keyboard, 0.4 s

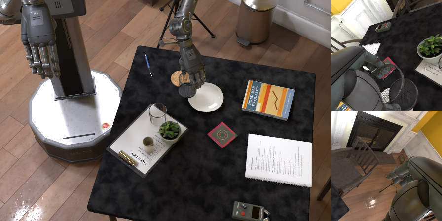R -337 1067 880, 0 100 0, 17 0 -99, 114, tips 18 -13 147, 25 124 148, 5 125 149, -15 125 145, -33 123 122. L 87 1664 1233, -1 100 0, -48 0 88, 70, tips 18 -19 148, 25 -109 150, 5 -104 149, -15 -102 145, -31 -101 131. Camera 2614, -1 84 54, 100 1 0

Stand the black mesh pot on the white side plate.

L> d52 f16 w18 q9 x15
